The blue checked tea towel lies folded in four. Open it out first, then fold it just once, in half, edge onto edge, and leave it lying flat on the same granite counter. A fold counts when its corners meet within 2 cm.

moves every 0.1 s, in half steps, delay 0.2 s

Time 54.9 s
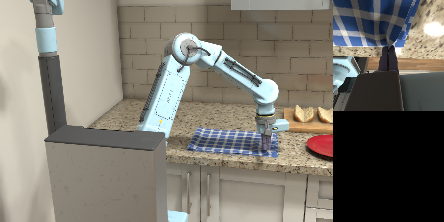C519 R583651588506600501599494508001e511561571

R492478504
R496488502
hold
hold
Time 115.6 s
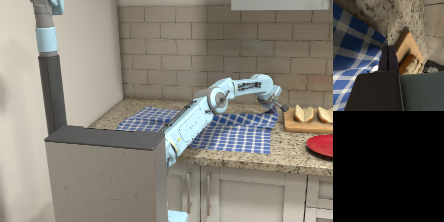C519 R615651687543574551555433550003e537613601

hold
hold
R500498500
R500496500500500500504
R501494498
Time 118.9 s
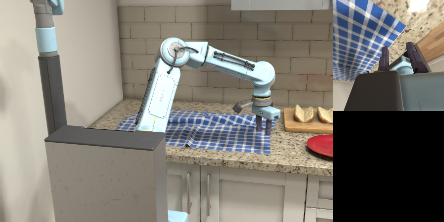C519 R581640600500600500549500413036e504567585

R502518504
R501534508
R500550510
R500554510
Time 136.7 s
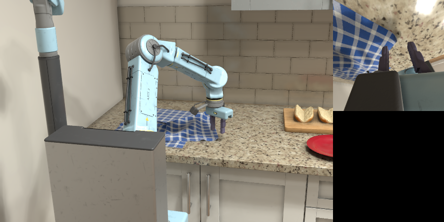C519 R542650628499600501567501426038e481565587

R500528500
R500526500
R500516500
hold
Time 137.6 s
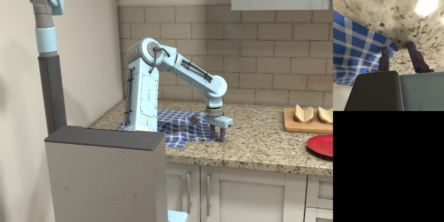C519 R542658628499600502568502426038e482567590

hold
R500504500500500500491
hold
hold
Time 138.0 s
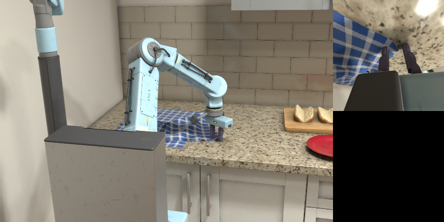C519 R542658628499600502568502426028e482567590

hold
R500504500499500502491
hold
hold
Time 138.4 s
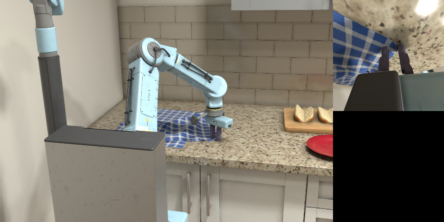C519 R542658628499600502568502426019e482567590

hold
R500504500500500500490
hold
hold
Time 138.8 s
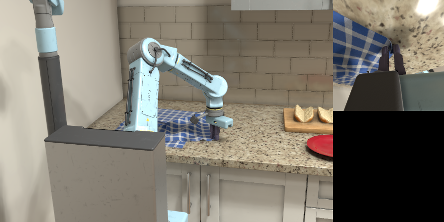C519 R542658628498600501567502426008e482567590

hold
hold
hold
R499502502
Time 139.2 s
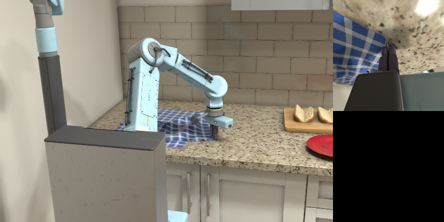C519 R542658628498600502567502426002e482567590

hold
R499496502
R496486502
R495478504
R496474505
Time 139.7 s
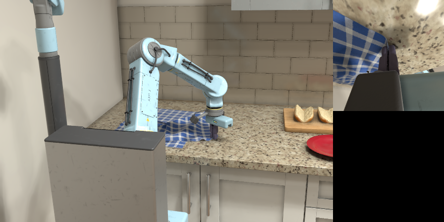C519 R542656628498600501567502426002e482567589

R496472505
R496472505
R496474505
R496476505
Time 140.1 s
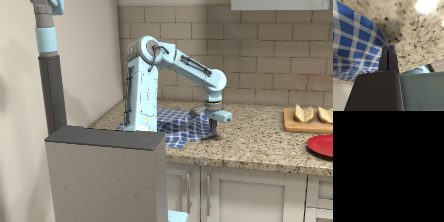C519 R541650629499600502568502426002e481565587

R498482503
hold
hold
hold
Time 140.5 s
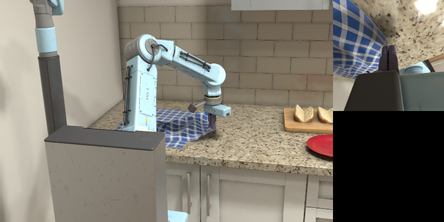C519 R540647629499600502568502426002e481564585

hold
R493486512498502499500
R484472528498506499500
R472456546500508497500e473506509
R464448560501510496500
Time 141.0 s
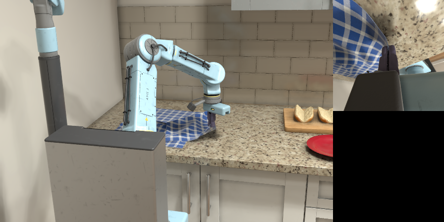C519 R539645631499600501567501425002e480564585

R452448575505508496500
R446454582510506497500
R443460587512506497500
R440466590512506497500
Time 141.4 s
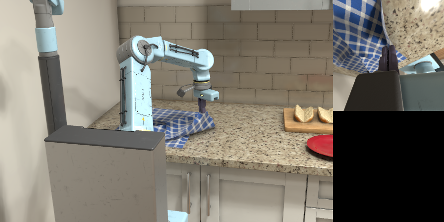C519 R529633647502600504562502421002e473566588

R439474592514504498500
R439480592517504498500
R437484591518504499500e475532529
R438488593519504502500e479538534
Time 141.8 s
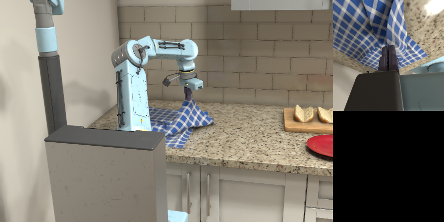C519 R516626667504599514559509420002e468571593

R438496593519504502500
R438500593519506502500
R438504593518506503500
R439510595518504503500
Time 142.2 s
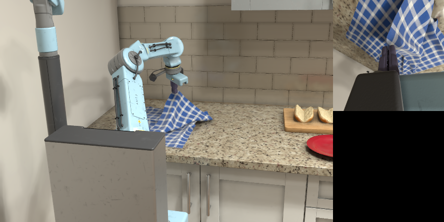C519 R502625687504596527556520419002e464579600

R439518595519504505500
R439524592521504506500
R442534592522504504500
R446542587524504506500
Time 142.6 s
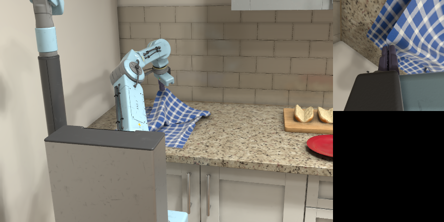C519 R488628707502592539552532421002e465592610

R450550578525504507500
R457556568524504508500
R468560551518504506500
R481558534509504505500
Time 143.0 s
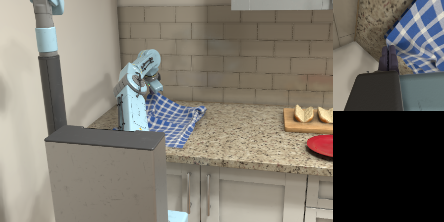C519 R476639724499585553548547426002e465606617

R488552521505504504500
R492544517503504502500
R495524509
hold
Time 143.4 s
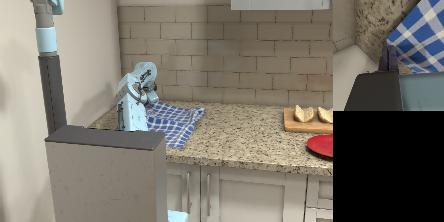C519 R473649729498582557545551427002e465612619

hold
R500500500
hold
R500502500502500501500
R498504506503500502500
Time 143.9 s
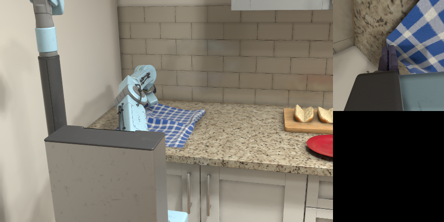C519 R473651730499582557544552427002e465615620

R494508511506500502500
R493512515507500501500
R490508513507500501500
R497506508504500501500
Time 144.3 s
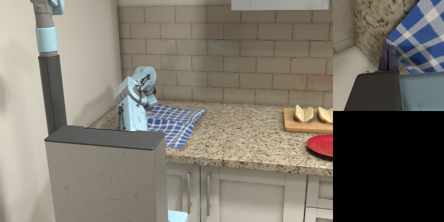C519 R472652731498580560544555429002e465616620

R499502502
hold
hold
hold
hold
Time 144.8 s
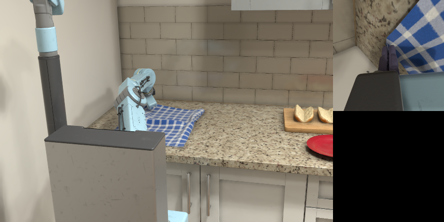C519 R471653732497579561544556430002e464616620

R500500500500500500513
R499498502500500500516
R499496502
R502496501500500500506
R500496500
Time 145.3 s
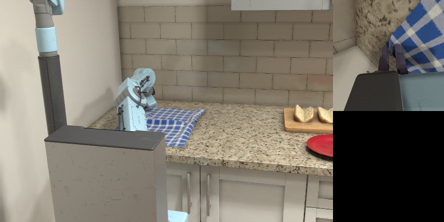C519 R471653732497579561544556430018e464617620

R501496498
R501488496
R502482494
R502476491
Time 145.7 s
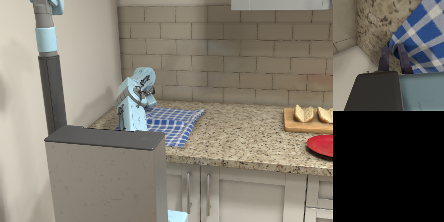C519 R471651732497579561544556430019e465616620

R504476488500500500503
R504474488500500500503
R503474490e489482491
R503478490e489486491
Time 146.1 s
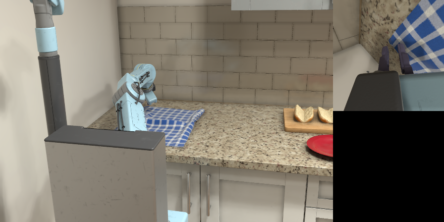C519 R472646730497579562544556430022e463610618

R502480491
R504486495
hold
hold
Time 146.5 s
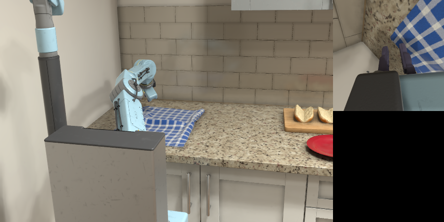C519 R472642728497579562544556430022e461608617

hold
R516502492496492495503
R537504481493484487509
R564504469490474477500
R581506461486464469510
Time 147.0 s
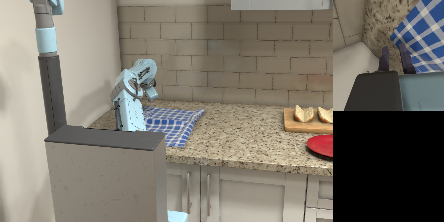C519 R474642728497580561547555430022e462607616

R595508455481458465500
R602508453479454461508
R602506453479454461500
R600508453481456463504
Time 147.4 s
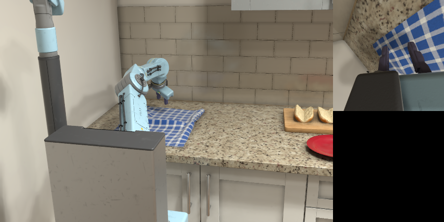C519 R490643720501585552572535441039e468601615

R589520460485466471500e524490496
R569530470489476479500
R547540481493486487500
R526542490
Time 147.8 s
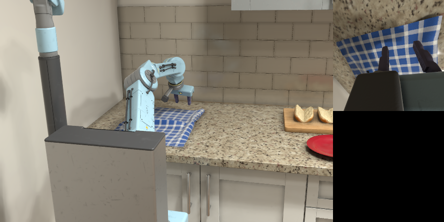C519 R512646710510590543593507464049e476597613

R508542496
R503536502
R503520512
R506510522
